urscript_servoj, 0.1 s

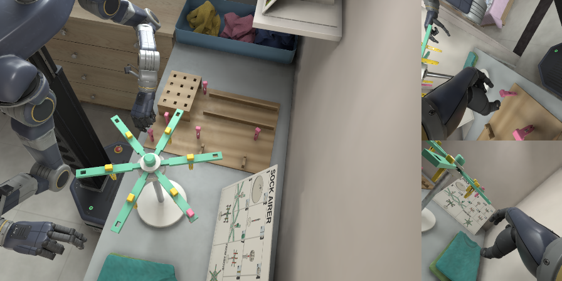R joints 105 19 -10 109 85 -108 -64, 254 -476 1053, 59 -2 -81, 79 21 57, 70, tips 15 4 125, 24 89 126, 6 89 125, -10 40 66, -21 39 60. L joints 69 38 -118 126 49 -65 -51, 266 10 903, 30 -9 -95, 29 96 0, 22, tips 15 -21 124, 15 -72 125, 6 -43 74, -10 -40 66, -21 -39 60. Torso joints 629. Base. Camera 623 -575 1893, -10 50 -86, 97 25 3
servoj([1.8361, 0.3237, -0.1743, 1.9044, 1.4890, -1.8899, -1.1197]) # right
rq_move(68) # right
set_thumb([0.015, 0.004, 0.125]) # right
set_index([0.024, 0.089, 0.126]) # right
set_middle([0.006, 0.089, 0.125]) # right
set_ring([-0.010, 0.040, 0.066]) # right
set_little([-0.021, 0.039, 0.060]) # right
servoj([1.2123, 0.6642, -2.0643, 2.1963, 0.8487, -1.1335, -0.8922]) # left
rq_move(197) # left
set_thumb([0.015, -0.021, 0.124]) # left
set_index([0.015, -0.072, 0.125]) # left
set_middle([0.006, -0.043, 0.074]) # left
set_ring([-0.010, -0.040, 0.066]) # left
set_little([-0.021, -0.039, 0.060]) # left
set_torso([0.629])
set_base([0.000, 0.000, 0.0000])

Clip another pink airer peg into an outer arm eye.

rq_move(67) # right
set_ring([-0.010, 0.041, 0.066]) # right
servoj([1.2303, 0.6714, -2.1049, 2.1717, 0.8446, -1.0918, -0.9071]) # left
set_base([0.000, 0.000, 0.0001])
